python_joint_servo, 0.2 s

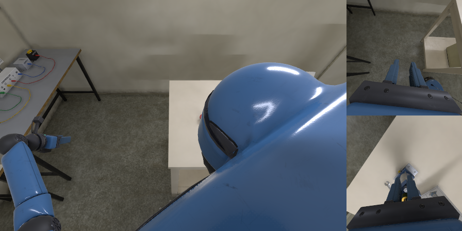R joints 95 30 78 0 -108 -11, 33 -742 168, 0 0 -100, 99 11 0, 18. L joints -10 40 60 26 -77 132, 722 9 208, 31 -48 -82, -84 -54 0, 30. Torso joints 842. Base. Head -48 52. Camera 80 -56 876, 41 -46 -79, -74 -67 0
right.servo_j([1.659, 0.529, 1.362, -0.001, -1.892, -0.194])
right.gripper.move(0.018)
left.servo_j([-0.171, 0.704, 1.051, 0.448, -1.339, 2.306])
left.gripper.move(0.030)
torso.move(0.842)
base.move(0.000, 0.000, 0.000)
head.move(-0.839, 0.908)

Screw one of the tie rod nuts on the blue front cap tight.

right.servo_j([1.679, 0.548, 1.333, -0.001, -1.881, -0.721])
head.move(-0.837, 0.908)
